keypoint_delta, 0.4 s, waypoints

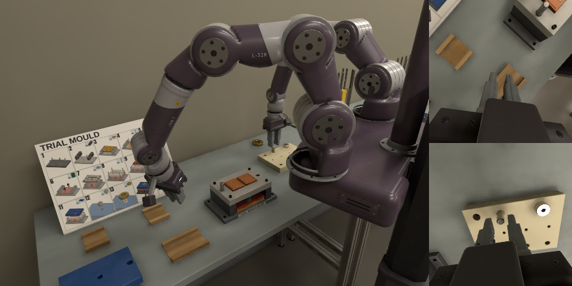R 237 571 1135, 0 100 0, 83 0 56, 26. L -131 495 664, 18 91 37, 90 0 -44, 14. Base. Camera 644, -2 44 90, 100 5 0

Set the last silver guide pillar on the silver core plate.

R501519500500500501500500500 L500500500 B500500500
